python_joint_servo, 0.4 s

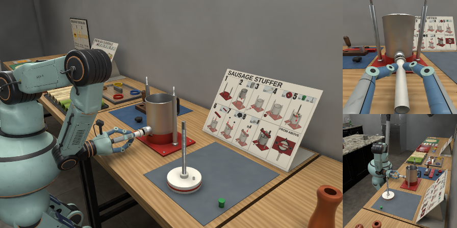R joints 70 65 142 108 106 -85, 277 -232 66, 100 -5 -2, -5 -87 -50, 13, tips 0 -12 146, 13 8 146, -13 8 146. Torso joints 277. Base. Camera -178 -1087 566, 56 73 -40, 78 -62 -3
arm.servo_j([1.221, 1.137, 2.470, 1.877, 1.854, -1.487])
arm.gripper.move(0.013)
arm.move_thumb(0.000, -0.012, 0.146)
arm.move_index(0.013, 0.008, 0.146)
arm.move_middle(-0.013, 0.008, 0.146)
torso.move(0.277)
base.move(0.000, 0.000, 0.000)

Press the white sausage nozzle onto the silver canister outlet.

arm.servo_j([1.186, 1.130, 2.466, 1.913, 1.866, -1.471])
arm.gripper.move(0.021)
arm.move_thumb(0.000, 0.009, 0.133)
arm.move_index(-0.022, -0.009, 0.115)
arm.move_middle(0.023, -0.008, 0.116)
